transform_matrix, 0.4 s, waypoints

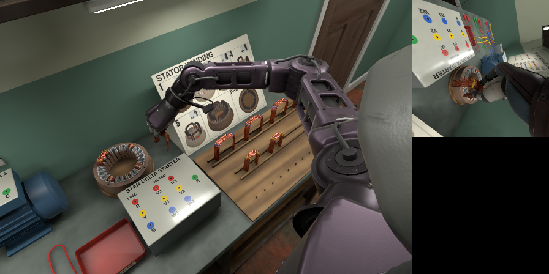R 515 -281 180, 42 -10 -90, 23 97 0, 0, tips 14 31 105, 14 48 106, 5 37 58, -8 34 51, -18 34 46. Base. Camera 159 65 674, 34 -58 -74, -88 -47 -4
matrix: -0.880 0.230 0.417 0.515 0.207 0.973 -0.100 -0.281 -0.428 -0.002 -0.904 0.180; gripper: 0.000; thumb: 0.014 0.031 0.105; index: 0.014 0.048 0.106; middle: 0.005 0.037 0.058; ring: -0.008 0.034 0.051; little: -0.018 0.034 0.046
base: 0.000 0.000 0.000

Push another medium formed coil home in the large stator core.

matrix: -0.909 -0.108 0.403 0.597 -0.100 0.994 0.039 -0.172 -0.405 -0.005 -0.915 0.167; thumb: 0.014 0.036 0.104; index: 0.015 0.044 0.105
